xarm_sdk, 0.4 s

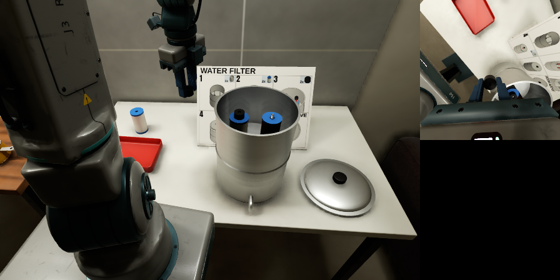R 423 -12 352, 0 -1 -100, 92 -39 1, 28. Base. Camera -96 -194 679, 71 18 -68, 21 -98 -4
arm.set_servo_cartesian([423.1, -11.6, 352.1, 179.6, 0.4, 67.0])
arm.set_gripper_position(213)
base.move(0.0, 0.0, 0.0)

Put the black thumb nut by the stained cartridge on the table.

arm.set_servo_cartesian([408.7, 57.9, 338.2, 179.8, 0.3, 48.5])
arm.set_gripper_position(151)
